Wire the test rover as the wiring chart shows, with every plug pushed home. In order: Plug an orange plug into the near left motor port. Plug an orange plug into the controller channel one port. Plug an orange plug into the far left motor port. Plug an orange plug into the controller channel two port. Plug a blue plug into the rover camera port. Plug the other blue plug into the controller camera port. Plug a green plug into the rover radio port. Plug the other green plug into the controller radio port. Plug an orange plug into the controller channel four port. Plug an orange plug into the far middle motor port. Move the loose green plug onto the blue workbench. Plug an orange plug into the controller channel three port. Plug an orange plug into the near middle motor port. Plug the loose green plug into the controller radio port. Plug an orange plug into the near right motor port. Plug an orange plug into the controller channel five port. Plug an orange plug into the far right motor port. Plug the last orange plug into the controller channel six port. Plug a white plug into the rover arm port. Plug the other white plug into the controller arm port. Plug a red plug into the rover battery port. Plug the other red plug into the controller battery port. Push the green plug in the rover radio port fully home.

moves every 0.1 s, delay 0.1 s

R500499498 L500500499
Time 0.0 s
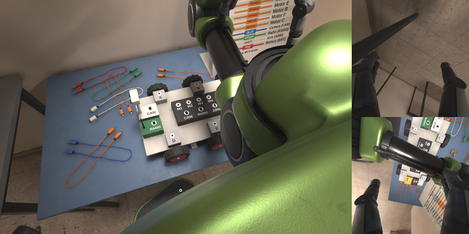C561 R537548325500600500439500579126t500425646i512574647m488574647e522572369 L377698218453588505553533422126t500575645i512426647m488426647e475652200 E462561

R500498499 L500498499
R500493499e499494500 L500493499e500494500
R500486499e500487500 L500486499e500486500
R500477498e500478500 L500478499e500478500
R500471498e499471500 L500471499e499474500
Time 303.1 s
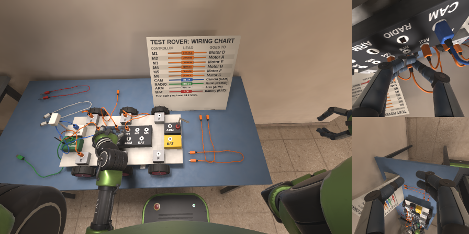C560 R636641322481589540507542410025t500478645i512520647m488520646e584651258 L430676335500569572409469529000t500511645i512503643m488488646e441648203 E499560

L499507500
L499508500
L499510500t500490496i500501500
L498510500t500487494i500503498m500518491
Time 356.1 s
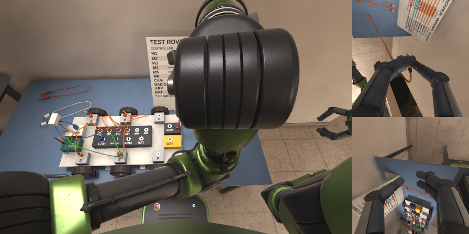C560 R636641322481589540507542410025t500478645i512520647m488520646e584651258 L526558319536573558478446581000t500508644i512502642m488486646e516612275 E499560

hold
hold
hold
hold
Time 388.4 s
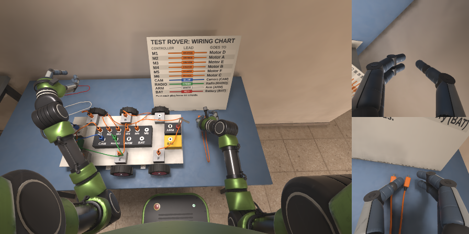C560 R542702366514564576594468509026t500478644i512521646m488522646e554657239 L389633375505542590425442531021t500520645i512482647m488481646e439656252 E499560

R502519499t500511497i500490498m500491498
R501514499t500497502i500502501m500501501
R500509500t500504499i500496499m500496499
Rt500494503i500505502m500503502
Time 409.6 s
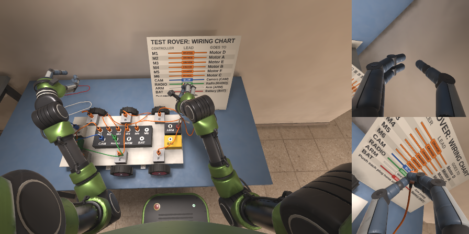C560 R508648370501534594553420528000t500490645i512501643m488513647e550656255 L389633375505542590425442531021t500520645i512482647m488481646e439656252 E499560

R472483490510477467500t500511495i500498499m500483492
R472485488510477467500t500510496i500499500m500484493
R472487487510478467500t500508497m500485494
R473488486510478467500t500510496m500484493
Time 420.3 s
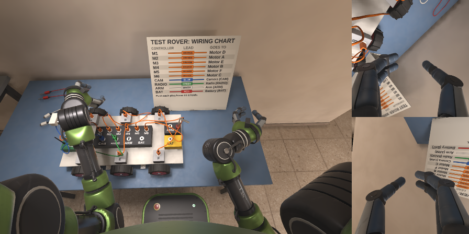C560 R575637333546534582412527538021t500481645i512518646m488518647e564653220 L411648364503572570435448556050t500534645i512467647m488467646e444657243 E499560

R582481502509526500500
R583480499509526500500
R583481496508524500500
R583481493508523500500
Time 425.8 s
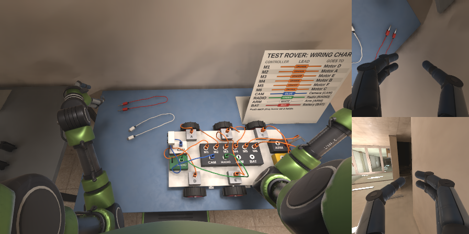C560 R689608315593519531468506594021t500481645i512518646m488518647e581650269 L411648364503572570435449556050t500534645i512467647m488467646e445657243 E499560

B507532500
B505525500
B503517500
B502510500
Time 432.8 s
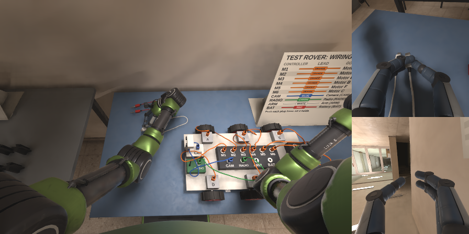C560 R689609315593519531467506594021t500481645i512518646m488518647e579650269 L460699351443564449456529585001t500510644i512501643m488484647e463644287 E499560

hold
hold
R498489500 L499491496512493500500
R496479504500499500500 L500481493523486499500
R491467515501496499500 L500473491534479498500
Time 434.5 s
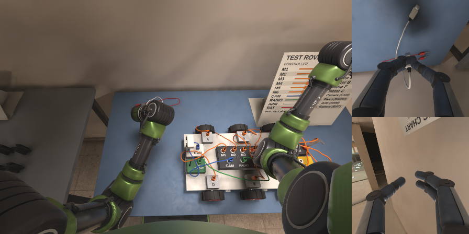C560 R666585366579509561439502579021t500481645i512518646m488518647e581641291 L464669347493589545401491504000t500509644i512503641m488484647e448656253 E499560

L504462496535474471500
L504461496533474469500
L503460496532474467500t500493498
R499499499 L503460497530474466500
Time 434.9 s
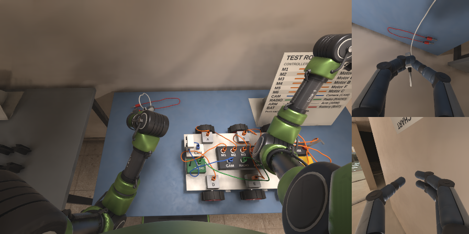C560 R664584370578508562437502578021t500481645i512518646m488518647e580639295 L466655346502563578408532477001t500511644i512502642m488485647e443657242 E499560

L503459498530473465500
L501457499529472465500
L500455500528472465500
L499454501528471465500
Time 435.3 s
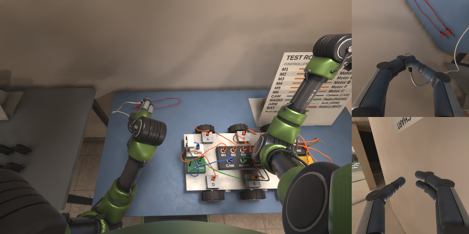C560 R664584370578508562437502578021t500481645i512518646m488518647e580639295 L467641347494535594437572470001t500512645i512502642m488485647e441657240 E499560

L499454501528471465500
L497453499528470466500
L496453496528470467500
L494453495529470468500
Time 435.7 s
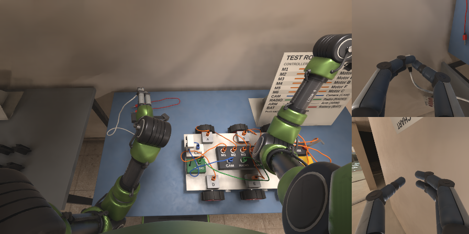C560 R664584370578509562437502578021t500481645i512518646m488518647e580639294 L466625347471511595478596482001t500512645i512502642m488485647e444657245 E499560

L493454494529471468500
L492454493530472468500
L493453491531473467500
L494454490532474466500
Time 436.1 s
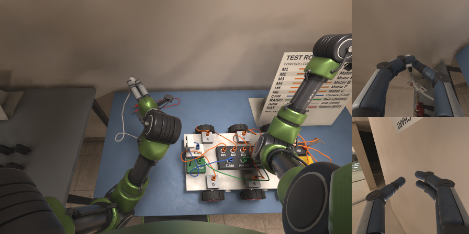C560 R664584370578509562437502578021t500481645i512518646m488518647e580639294 L464612345447499585511599508001t500512645i512502642m488485647e449656250 E499560

L494455490533475466500
L494456489534477466500
L494456489536479467500
L495457488537482467500
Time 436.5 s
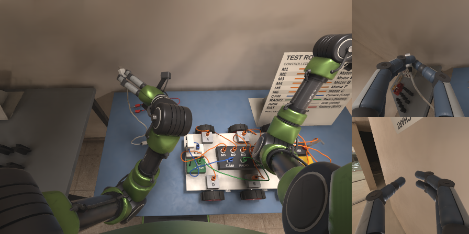C560 R664584370578509562437502578021t500481645i512518646m488518647e580639294 L462597342424496565538579549001t500512645i512502642m488485647e459654259 E499560

L495457487539483468500
L496456487540486468500
L497455487542488470500
L499453488544491472500t500491496m500515494
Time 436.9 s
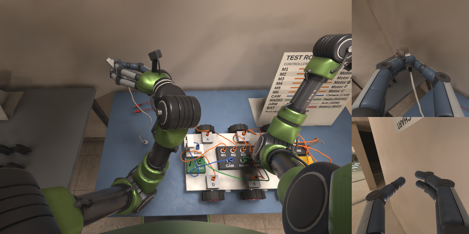C560 R664584370578509562437502578021t500481645i512518646m488518647e580639294 L460583338413502549547534582001t500512645i512502642m488485647e467651266 E499560

L501450489546494476500t500489496i500501500m500516494
L504445489546498482500t500487494i500503499m500518492
L506440489545500490500t500485493i500505498m500520491
L508436491541500499500t500483491i500506496m500523489
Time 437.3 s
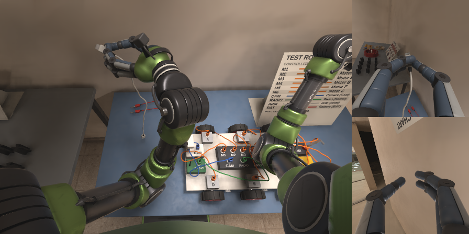C560 R664584370578509562437502578021t500481645i512518646m488518647e580639294 L461565334411501545543472586000t500511645i512503642m488485647e476647270 E499560

L509433492536499505500t500481490i500507496m500525488
L512430494527497507500t500479489i500509495m500527487
L515427494519496506500
L518423493510497499500i500507496
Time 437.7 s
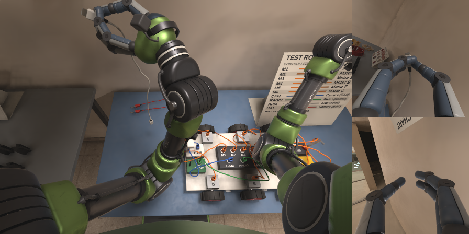C560 R664584370578508562437502578021t500481645i512518646m488518647e580639294 L465545333410484541543448574000t500510644i512504641m488485647e480644274 E499560

L519421490503499493500i500507496
L516420490498503487500t500482491i500505497m500525488
L512421491494507485500t500488495i500501500m500521491
L509420494492512486500t500494498i500497502m500516493
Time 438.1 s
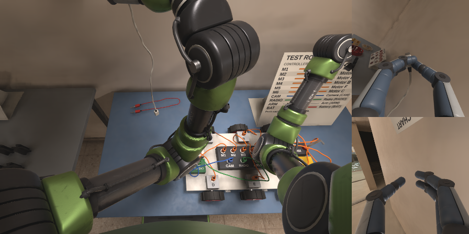C560 R664584370578509562437502578021t500481645i512518646m488518647e580639294 L471520330409490540538442572000t500510644i512504641m488485647e500625285 E499560

L507419496491516487500
L505416498492519491500t500492497
L503416499494521494500t500489495i500501499m500518492
L501419499497521497500t500486494i500503498m500520491
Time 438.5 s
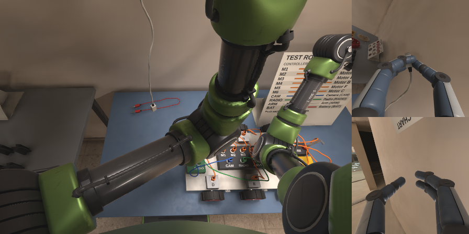C560 R664584370578508562437502578021t500481645i512518646m488518647e579639294 L474491330418508557543444570000t500511645i512502643m488485647e521582292 E499560

L499425499499521500500t500484492i500505497m500522490
L498438498501518502500t500481491i500506496m500524489
L497452498501515503500t500479489i500508495m500526487
L498470498t500479489m500527486
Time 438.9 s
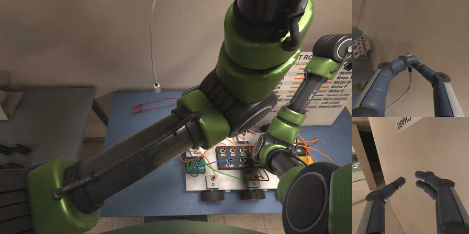C560 R664584370578508562437502578021t500481645i512518646m488518647e579639294 L475472331430509571556444562000t500510644i512504641m488485647e524561292 E499560

L498484498501505502500t500484493i500504498m500523489
Lt500491497i500499501m500519492
Lt500494498i500497502m500517493
Lt500493497m500516493
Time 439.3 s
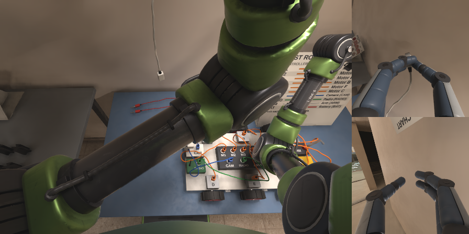C560 R664584370578509562437502578021t500481645i512518646m488518647e580639294 L475466331434507575560445558000t500511645i512504642m488485647e523553292 E499560

Lt500492497
L498500498
hold
R498498499 L497501498
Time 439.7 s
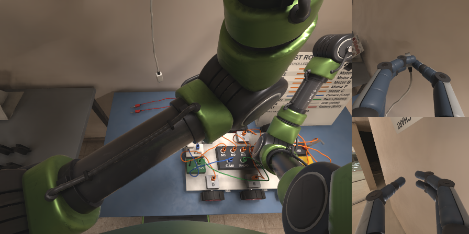C560 R664584370578508562437502578021t500481645i512518646m488518647e580639294 L475466331434506575561445558001t500512645i512502642m488485647e523553292 E499560

hold
hold
hold
hold
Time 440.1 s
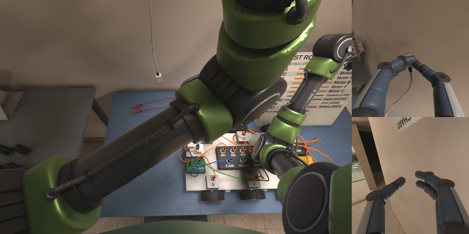C560 R664584370578509562437502578021t500481645i512518646m488518647e580639294 L474466331434506575561445558001t500512645i512502642m488485647e523554292 E499560

hold
hold
hold
hold
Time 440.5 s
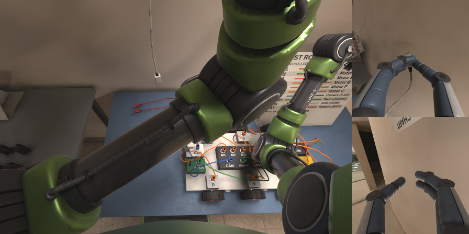C560 R664584370578509562437502578021t500481645i512518646m488518647e580639294 L474466331434506575561445558001t500512645i512502642m488485647e523554292 E499560

hold
B500499500
B499497500
B498493500
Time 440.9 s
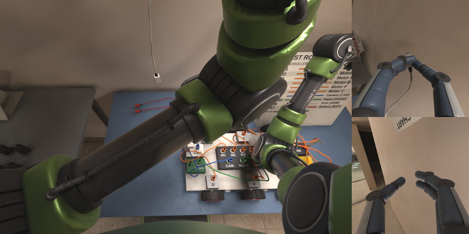C560 R664584370578508562437502578021t500481645i512518646m488518647e580639294 L474466331434507575561445558001t500512645i512502642m488485647e523554292 E499560

R500499498 B497488500
B496483500
B495478500
B494474500
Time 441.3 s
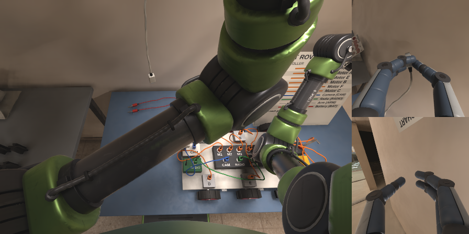C560 R664584370578508562437502578021t500481645i512518646m488518647e580639294 L475466331434507575561445558001t500512645i512502642m488485647e524554292 E499560

B493471500
B492467500
B491463499
B491459499
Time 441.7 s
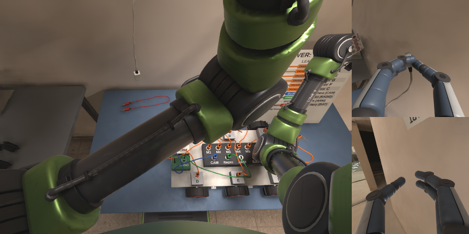C560 R664584370578508562437502578021t500481645i512518646m488518647e580639294 L474466331434507575561445558001t500512645i512502642m488485647e524554292 E499560

B490456500
B489452500
B487449500
B487446499
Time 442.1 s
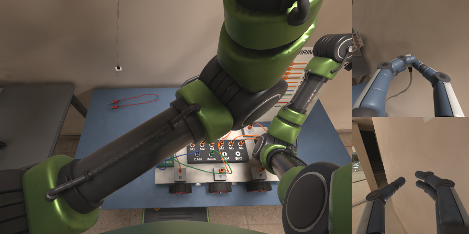C560 R664584370578509562437502578021t500481645i512518646m488518647e577639295 L475466331434507575561445558001t500512645i512502642m488485647e521554292 E499560

B487444500
B486442500
B486440500
B485438499
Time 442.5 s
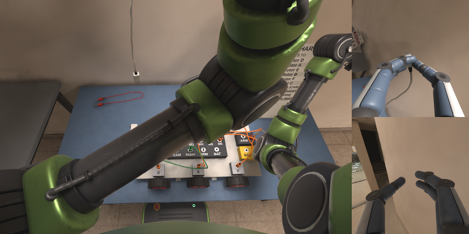C560 R664584370578509562437502578021t500481645i512518646m488518647e580639294 L474466331434507575561445558001t500512645i512502642m488486647e523554292 E499560

B485436499
B484435500
B485434500
B484433500
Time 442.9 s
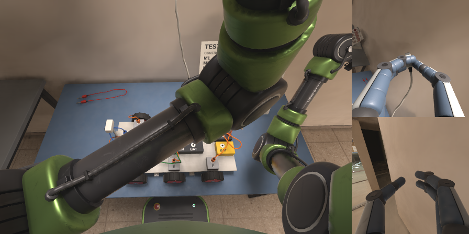C560 R664584370578509562437502578021t500481645i512518646m488518647e580639294 L474466331434506575561445558001t500512645i512502642m488486647e523554292 E499560

B484432499
B484433500
B484433500
B484434500
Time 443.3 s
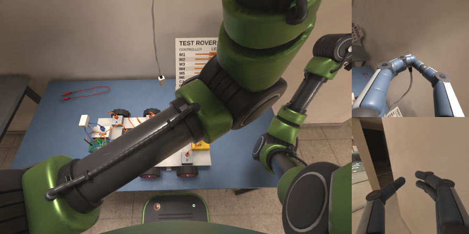C560 R664584370578509562437502578021t500481645i512518646m488518647e576639295 L474466331434506575561445558001t500512645i512502642m488486646e520554293 E499560

B484434499
B485436499
B485437499
B486439500
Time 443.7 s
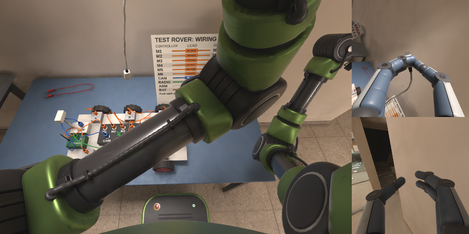C560 R663584370578509562437502578021t500481645i512518646m488518647e576639295 L474466331434506575561445558001t500512645i512502642m488486646e520554293 E499560

B486441500
B487444500
B487446499
B488448500
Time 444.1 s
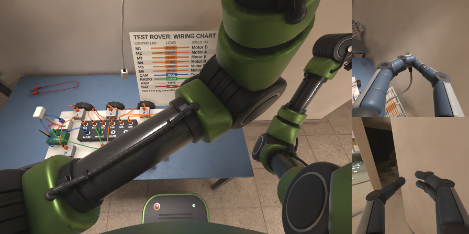C560 R663584370578509562437502578021t500481645i512518646m488518647e579639294 L474466331434506575561445558001t500512645i512502642m488486646e523554292 E499560

B488451500
B489455500
B490459499
B491462500
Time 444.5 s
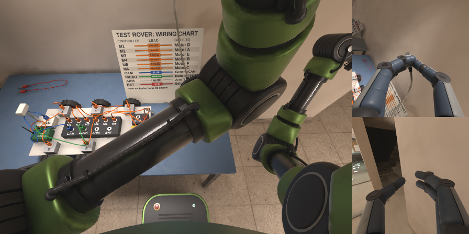C560 R663584370578509562437502578021t500481645i512518646m488518647e579639295 L474466331434506575561445558001t500512645i512502642m488486646e522554292 E499560

L496499499500500499500 B492466500
Lt500490496m500515494 B493469500
B494474500
L498500498 B495478500
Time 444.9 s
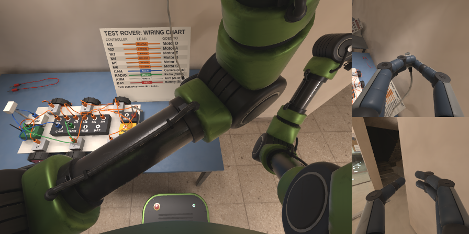C560 R663584370578509562437502578021t500481645i512518646m488518647e578639295 L474466331434507575560445558001t500512645i512502643m488486647e521553293 E499560

B496482500
B497486500
B498491500
hold
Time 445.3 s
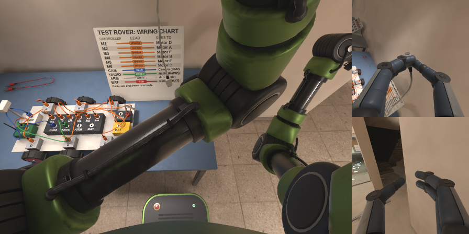C560 R663584370578509562437502578021t500481645i512518646m488518647e579639295 L474466331434507575560445558001t500512645i512502643m488486647e522553292 E499560

hold
hold
hold
hold
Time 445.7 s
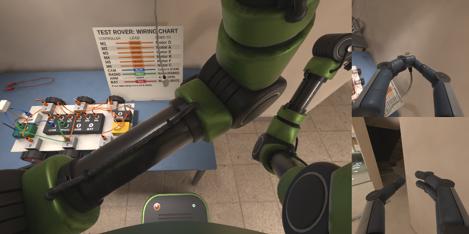C560 R663584370578508562437502578021t500481645i512518646m488518647e580639294 L474466331434507575560445558001t500512645i512502643m488486647e523553292 E499560

hold
hold
hold
hold
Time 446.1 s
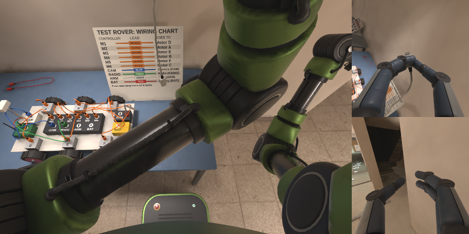C560 R664584370578509562437502578021t500481645i512518646m488518647e579639294 L474466331434507575560445558001t500512645i512502643m488486647e523554292 E499560

hold
hold
hold
hold
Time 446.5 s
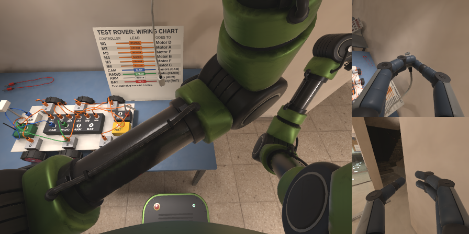C560 R664584370578508562437502578021t500481645i512518646m488518647e580639294 L474466331434507575560445558001t500512645i512502643m488486647e523553292 E499560

hold
hold
hold
hold
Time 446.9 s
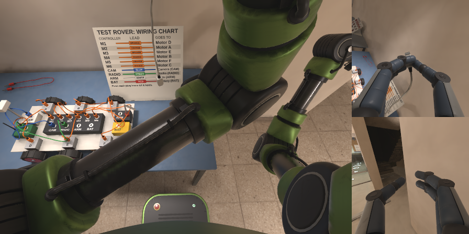C560 R664584370578509562437502578021t500481645i512518646m488518647e579639294 L474466331434507575560445558001t500512645i512502643m488486647e523553292 E499560

L499502498500500499500
L501505498
L504510497499501498500
L506516497498502497500
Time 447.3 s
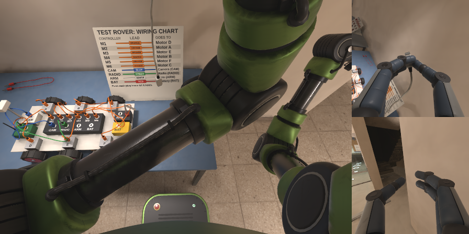C560 R664584370578509562437502578021t500481645i512518646m488518647e580639294 L475467331434507575560445558001t500512645i512502643m488486647e523554292 E499560

L508522497497503496500
L510527497497504496500
L513533498496505494500
L515539498495507493500
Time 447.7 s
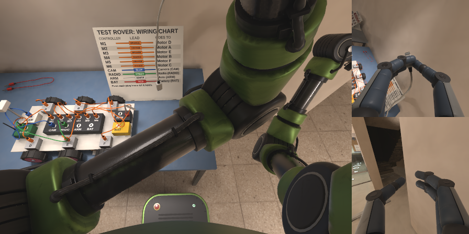C560 R664584370578509562437502578021t500481645i512518646m488518647e580639294 L478475331437512577560444557001t500512645i512502643m488486647e525558290 E499560

L519548498493508491500
L522555498492509490500
L525562497490510490500m500514495
L528566497488511490500t500487494i500501499m500516493
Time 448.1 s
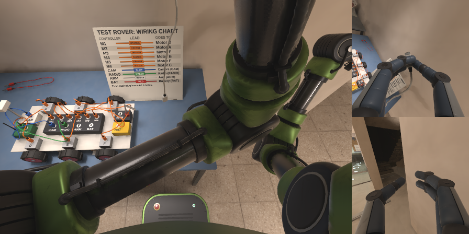C560 R664584370578509562437502578021t500481645i512518646m488518647e580639294 L485490331446523581560443556001t500512645i512502643m488485647e526568287 E499560

L531571497486511490500t500485493i500503498m500519492
L533575497485511491500t500483492i500505497m500521491
L533576497485511491500t500481490i500506496m500523489
L532575497485511492500t500479489i500508496m500525488
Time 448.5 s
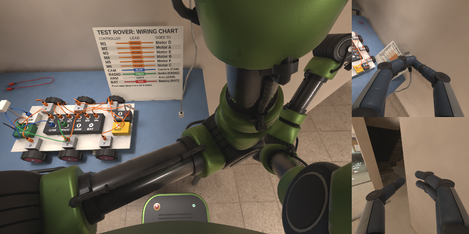C560 R664584370578509562437502578021t500481645i512518646m488518647e579639295 L497517330461542582561445557000t500510645i512504641m488485647e525587282 E499560

L530571497486511492500t500478488m500526487
L528565498487511492500i500508496
L525559498489512491500i500507496
L522553498490512490500
